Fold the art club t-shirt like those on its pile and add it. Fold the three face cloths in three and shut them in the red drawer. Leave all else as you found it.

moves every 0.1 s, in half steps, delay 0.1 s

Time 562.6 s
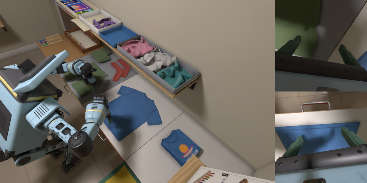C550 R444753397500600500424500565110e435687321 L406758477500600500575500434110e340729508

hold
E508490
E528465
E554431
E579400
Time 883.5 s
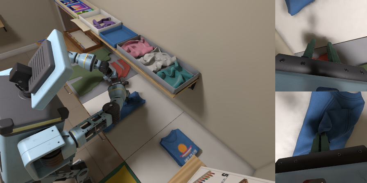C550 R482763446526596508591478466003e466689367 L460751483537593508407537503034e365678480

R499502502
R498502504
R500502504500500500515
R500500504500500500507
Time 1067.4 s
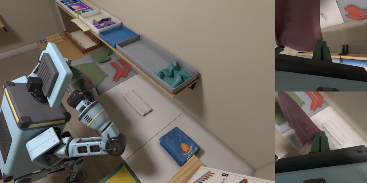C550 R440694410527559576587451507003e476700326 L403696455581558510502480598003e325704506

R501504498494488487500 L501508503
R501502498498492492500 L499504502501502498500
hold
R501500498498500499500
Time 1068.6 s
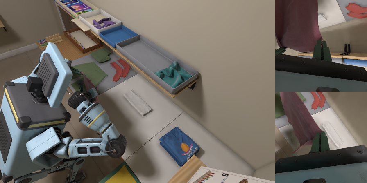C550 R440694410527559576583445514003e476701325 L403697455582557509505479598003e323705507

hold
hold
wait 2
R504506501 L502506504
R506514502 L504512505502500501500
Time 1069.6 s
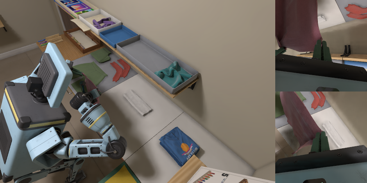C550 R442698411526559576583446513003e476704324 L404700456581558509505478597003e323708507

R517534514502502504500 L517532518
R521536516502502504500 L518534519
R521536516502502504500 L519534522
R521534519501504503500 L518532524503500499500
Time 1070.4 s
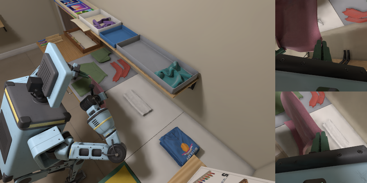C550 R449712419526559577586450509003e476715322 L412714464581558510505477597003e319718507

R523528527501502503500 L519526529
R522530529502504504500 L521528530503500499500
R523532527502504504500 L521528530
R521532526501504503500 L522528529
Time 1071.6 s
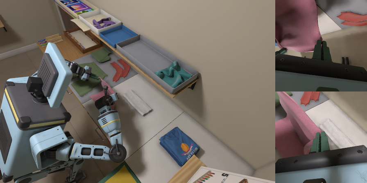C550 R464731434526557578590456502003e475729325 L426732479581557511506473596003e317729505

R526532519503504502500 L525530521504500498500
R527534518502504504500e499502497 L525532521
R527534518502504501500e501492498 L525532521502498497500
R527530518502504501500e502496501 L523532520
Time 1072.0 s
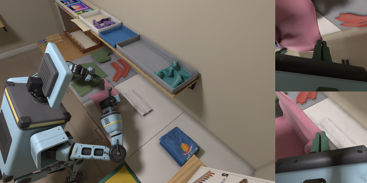C550 R469738439527556578591458499003e474732325 L432739484582556512506471596003e319732505

R524532518503506502500e501498503 L523530520501500498500
R524532518503506502500e502496501 L522530522503500499500
R522530517503504502500e499500504 L520528520504500498500
R522528514 L521526516
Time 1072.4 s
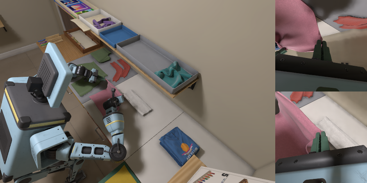C550 R475745443529555578591458496003e474731326 L437745488583555513506470595003e320735503

R518524512501502503500 L517522514e508502498
R516520513503504502500e501500506 L513520513e504496501
R512516510e502494504 L511516512501500498500e503492502
R510512507e502492504 L509512511e502492504
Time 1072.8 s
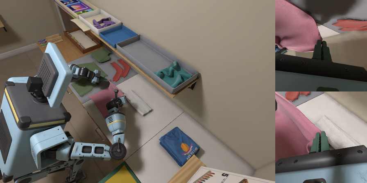C550 R478750446529554579591460494003e474732327 L441750491583554513506469595003e322736503

Le499496502
R503502499
hold
hold
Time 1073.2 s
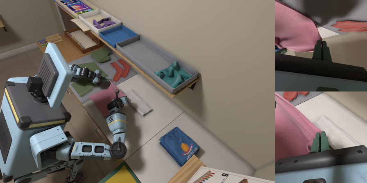C550 R480752447530554579591460493003e474730327 L442752492583554513505468595003e322735503

hold
hold
R494502494 L495502497503500499500
R488504490499498497500 L491504492
R484506485500498493500 L485508486504500498500
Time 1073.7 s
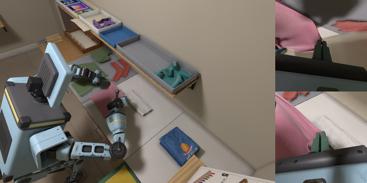C550 R479752446530553579591460493003e474731326 L441752492584553514506467594003e321736503

R480508482498496492500 L483510482506500499500
R480512482499496494500 L482512483506500499500
R482512483499498494500 L484514485506502499500
R482514483501498496500 L484516485
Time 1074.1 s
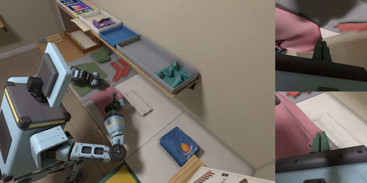C550 R475754443530553580590456496003e474732324 L438754488584552515505464593003e319737503

R482516483502498497500 L484516485503500499500
R484520485 L484518485503500499500
R485520486499500497500 L487518487503502499500
R487518487499498497500 L489516491503502499500
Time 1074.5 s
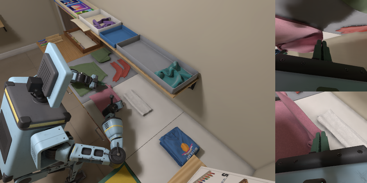C550 R472757440530551580588453496003e473734320 L435758485584551516506462592003e316740502

R491516489 L489514495503500499500
R494510494501500498500
L498502499
hold
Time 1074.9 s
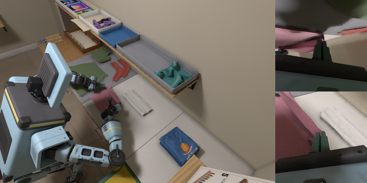C550 R469761438530550581588452497003e472736318 L433761483585551516506460592003e314741502

hold
R498500492499498497500 L496500495
R492500483498498496500 L492500487
R488500478497498493500 L488500482
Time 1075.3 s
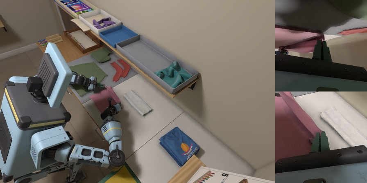C550 R469760436530550581587451498003e472736318 L432761483585551516506461592003e314741502

R487500477497496493500 L487500480
R488500478497496493500 L487500480500502500500
R487500477497496493500 L487500480
R488500478497496493500 L488500482
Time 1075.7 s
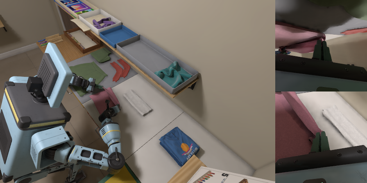C550 R465760431530550581585447501003e472735313 L429761477585551515507461592003e313742502

R492500483497498493500 L491500485
R497500491498498496500 L494500491
R499500497
hold
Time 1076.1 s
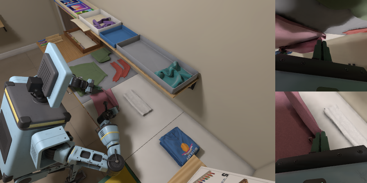C550 R464760429530550581583444503003e472735311 L428761475585551515507461592003e313743501

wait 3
R501498498 L502498501
R503492499499502502500 L505492503499500502500
R507484500499504502500 L509484504497500501500
R509476501499506502500 L514478507494500501500
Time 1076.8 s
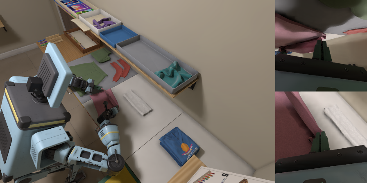C550 R464760429530550581583445503003e472734311 L429760475585551515508461592003e313742501

R511470502498506503500 L518472509494502501500
R515466503498508503500 L521468512493502503500
R518464502498510503500 L524466514492502502500
R518468502497510505500 L527468513491502503500
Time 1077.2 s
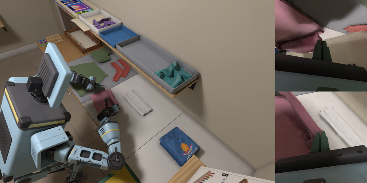C550 R467753429533552579585447500003e473731313 L432755477584553512509465593003e317739503

R517472504495510504500 L529472514491502503500
R518480505496510502500 L528478516492502502500
R518484505498510503500 L528484516492502502500
R520488506498510506500 L529488514491502503500
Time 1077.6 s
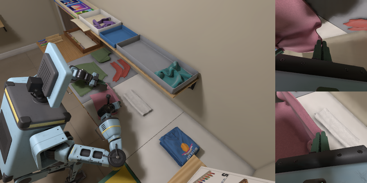C550 R470748430537555575586450495003e474728316 L438749480583555506511472595003e322735503

R520494506498510506500 L529492514491502503500
R520502506498510506500 L529498514491498503500
R522506507498510506500 L528502516491496503500
R522508507500512507500 L529506514491494503500
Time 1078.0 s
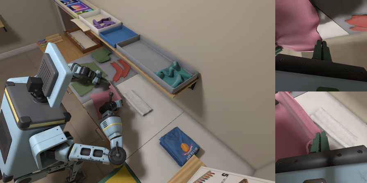C550 R474746432539557572588454489003e475727319 L445747483582557502513479597003e328733503

R522510507500512507500 L531510515491494503500
R524514507500510507500 L532514514491494503500
R524518507499510509500 L531516515491494503500
R524522507499510509500 L531520515491492503500
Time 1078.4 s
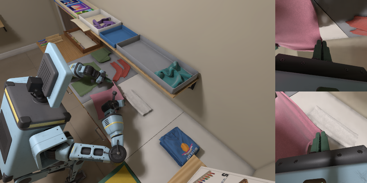C550 R479748434541560569589459483003e475728322 L451749485580560500510486599003e334734502

R526526508500510507500 L529524517491492503500
R528530509500510507500 L529528517491492503500
R525532509500510507500 L529530517491494503500
R521532509500510507500 L526532515491494503500
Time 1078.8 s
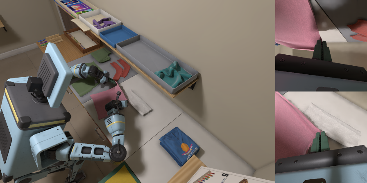C550 R485753436542562566590464476003e475730324 L458754488578562500505493600003e340735499

R519534508500508507500 L523532513492494502500
R517528504499506504500 L519528510494496501500
R513522502501506503500 L513524509496496502500
R507514500 L506512506
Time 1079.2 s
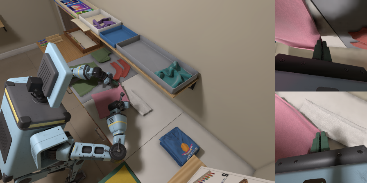C550 R489759438542564564591469471003e474732326 L463761491577563498503499600003e345737497

L501504506
hold
hold
hold
R501502498499500502515 L499500504500498500514
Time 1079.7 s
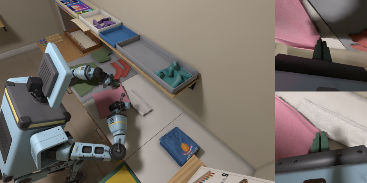C550 R490761438543564564590469470003e474733326 L464762491577564499502500600003e346738496

R501504498499500502505 L499500504500498500504
R500502500 L501498503
L500498500498500499503
R499500502500500500508 L500500500498500499509
